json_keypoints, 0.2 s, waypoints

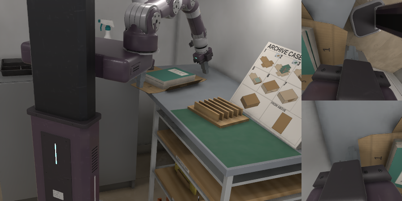R 662 -293 39, 33 -17 -93, -82 43 -37, 0. L 301 -82 34, -12 7 -99, -88 45 14, 0. Base. Camera -1028 -680 552, 86 35 -38, 40 -92 5
{"right": {"points": [621.9, -272.7, 149.9, 670.1, -297.5, 42.3, 653.6, -289.0, 34.9]}, "left": {"points": [316.3, -90.2, 152.5, 292.7, -77.9, 35.1, 310.3, -86.9, 32.3]}, "base": [0.0, 0.0, 0.000]}

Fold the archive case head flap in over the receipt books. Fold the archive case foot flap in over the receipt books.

{"right": {"points": [620.0, -274.0, 138.6, 668.3, -298.9, 31.2, 651.5, -290.1, 23.5]}, "left": {"points": [316.3, -92.2, 140.8, 292.6, -79.8, 23.4, 310.3, -88.9, 20.6]}}
